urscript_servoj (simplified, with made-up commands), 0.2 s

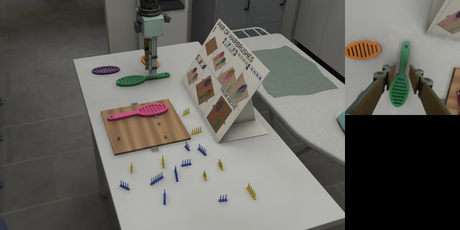R joints -7 53 75 0 51 7, 965 113 937, 0 0 -100, 0 -100 0, 42. Torso joints 153. Base. Camera 571 -1287 1779, 27 75 -60, 95 -32 1
servoj([-0.1205, 0.9289, 1.3169, 0.0004, 0.8985, 0.1161])
rq_move(194)
set_torso([0.153])
set_base([0.000, 0.000, 0.0000])

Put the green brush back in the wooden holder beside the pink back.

servoj([-0.1193, 0.9370, 1.3149, 0.0008, 0.8926, 0.1191])
